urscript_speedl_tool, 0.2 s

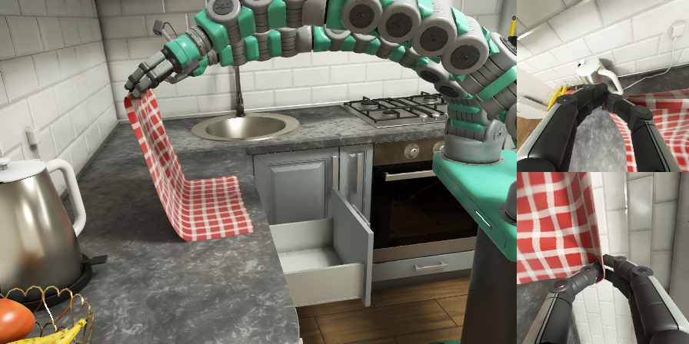R -295 122 1150, -94 18 -27, -20 -98 3, 0, tips 0 -8 146, 12 6 148, -12 4 147. L -257 121 830, -79 50 -36, -16 40 90, 0, tips 0 4 146, 12 -1 147, -12 -6 149. Camera 1324, -2 36 93, 100 6 0

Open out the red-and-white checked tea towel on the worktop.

speedl(in_tool([-0.027, -0.125, 0.156, 0.00, 0.00, 0.00]), a=5) # right
rq_move(255) # right
set_thumb([0.000, 0.000, 0.000]) # right
set_index([0.000, 0.000, 0.000]) # right
set_middle([0.000, 0.000, 0.000]) # right
speedl(in_tool([-0.049, 0.063, 0.188, 0.01, 0.00, -0.02]), a=5) # left
rq_move(255) # left
set_thumb([0.000, 0.000, 0.000]) # left
set_index([0.000, 0.000, 0.000]) # left
set_middle([0.000, 0.000, 0.000]) # left
